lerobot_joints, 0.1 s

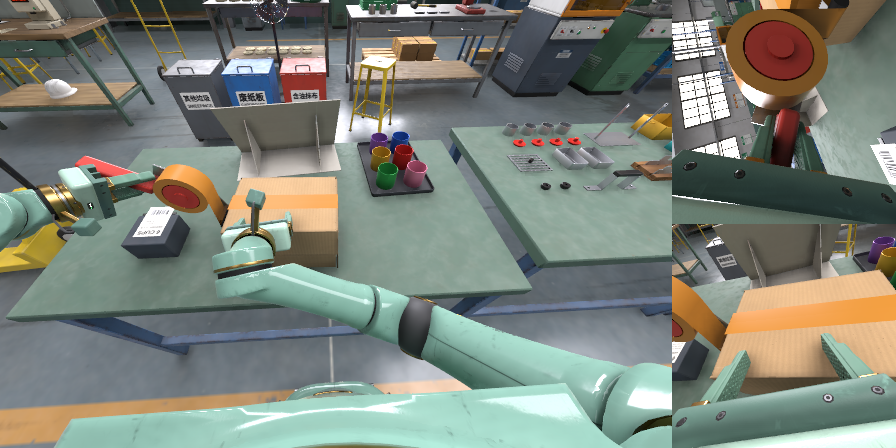R joints 39 -13 -68 97 9 -111 93, 468 136 968, 85 11 -51, 13 -99 0, 90. L joints 15 65 -7 93 131 -45 -159, 556 400 1017, 74 -58 -33, 0 49 -87, 23. Torso joints 329. Base. Head -3 52. Camera 144 -4 1358, 62 -4 -79, -6 -100 0
{"right_j1.pos": 39.1, "right_j2.pos": -12.5, "right_j3.pos": -67.7, "right_j4.pos": 97.2, "right_j5.pos": 8.8, "right_j6.pos": -110.6, "right_j7.pos": 93.2, "right_grip.pos": 82, "left_j1.pos": 15.1, "left_j2.pos": 65.5, "left_j3.pos": -6.6, "left_j4.pos": 93.4, "left_j5.pos": 131.2, "left_j6.pos": -45.2, "left_j7.pos": -159.1, "left_grip.pos": 21, "t1.pos": 328.8, "forward.pos": 0.0, "left.pos": 0.0, "turn_left.pos": 0.0, "pan.pos": -3.3, "tilt.pos": 51.9}

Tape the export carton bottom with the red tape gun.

{"right_j1.pos": 39.0, "right_j2.pos": -12.5, "right_j3.pos": -67.4, "right_j4.pos": 96.4, "right_j5.pos": 9.8, "right_j6.pos": -110.1, "right_j7.pos": 93.0, "right_grip.pos": 82, "left_j1.pos": 19.9, "left_j2.pos": 71.1, "left_j3.pos": -11.8, "left_j4.pos": 101.2, "left_j5.pos": 116.5, "left_j6.pos": -41.4, "left_j7.pos": -147.0, "left_grip.pos": 0, "t1.pos": 327.8, "forward.pos": 0.0, "left.pos": 0.0, "turn_left.pos": 0.0, "pan.pos": -3.4, "tilt.pos": 51.9}
